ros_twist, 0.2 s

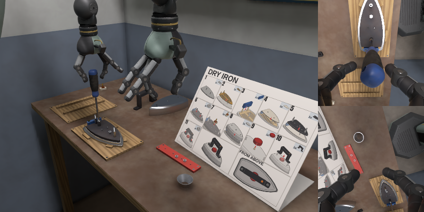R 380 -311 304, 0 0 -100, -90 43 0, 36, tips 0 -28 145, 23 102 130, 0 26 146, -23 102 129. L 462 76 237, 0 0 -100, -97 25 0, 45, tips 0 32 144, 23 -100 132, 0 -31 146, -23 -102 129. Base. Camera -101 -686 550, 70 57 -43, 63 -78 -1

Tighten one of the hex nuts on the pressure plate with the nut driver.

right_twist: {linear: {x: 0.000, y: 0.000, z: 0.000}, angular: {x: 0.00, y: 0.00, z: 0.00}}
right_gripper: {position: 0.036}
right_thumb: {thumb_x: 0.000, thumb_y: 0.000, thumb_z: 0.000}
right_index: {index_x: 0.000, index_y: 0.000, index_z: 0.000}
right_middle: {middle_x: 0.000, middle_y: 0.000, middle_z: 0.000}
right_ring: {ring_x: 0.000, ring_y: 0.000, ring_z: 0.000}
left_twist: {linear: {x: -0.004, y: -0.002, z: 0.003}, angular: {x: 0.02, y: 0.01, z: 0.00}}
left_gripper: {position: 0.033}
left_thumb: {thumb_x: 0.000, thumb_y: -0.035, thumb_z: 0.000}
left_index: {index_x: 0.000, index_y: 0.000, index_z: 0.000}
left_middle: {middle_x: 0.000, middle_y: 0.035, middle_z: 0.000}
left_ring: {ring_x: 0.000, ring_y: 0.000, ring_z: 0.000}
cmd_vel: {linear: {x: 0.000, y: 0.000}, angular: {z: 0.00}}
